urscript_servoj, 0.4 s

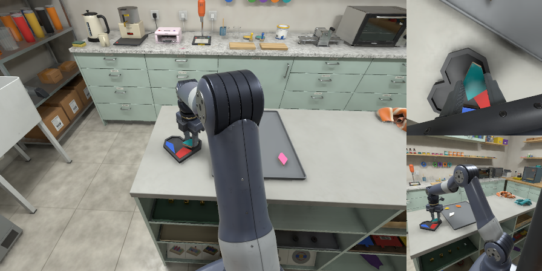R joints 3 39 70 0 71 63, 573 -26 49, 0 0 -100, -92 -40 0, 36. Torso joints 418. Base. Head -20 42. Camera 20 125 591, 70 -26 -67, -34 -94 0
servoj([0.0507, 0.6852, 1.2268, 0.0002, 1.2335, 1.1071])
rq_move(172)
set_torso([0.418])
set_base([0.000, 0.000, 0.0000])
set_head([-0.3498, 0.7317])

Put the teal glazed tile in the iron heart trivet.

servoj([0.0537, 0.6893, 1.2312, -0.0001, 1.2255, 1.1127])
rq_move(198)
set_base([0.000, 0.000, 0.0001])
set_head([-0.3519, 0.7312])
